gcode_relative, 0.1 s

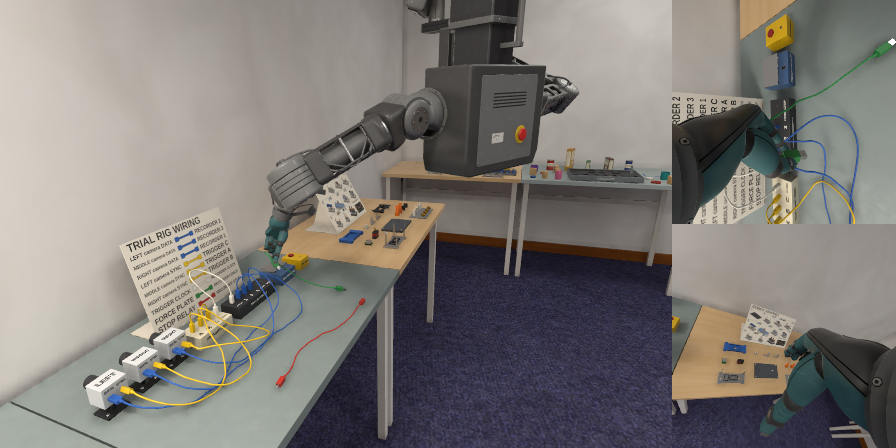R 399 -352 622, 0 0 -100, 100 0 0, 96, tips 15 -12 123, 21 106 124, 4 106 125, -13 107 122. L 407 452 182, -30 49 -82, -87 22 45, 3, tips 18 -34 125, 16 -59 126, 7 -45 63, -10 -43 56. Base. Camera -694 1004 681, 77 -56 -30, -60 -80 -4

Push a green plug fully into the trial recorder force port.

T2 G91 G1 X13.2 Y1.1 Z-1.3 A1.7 B-2.5 C3.3 S0.0
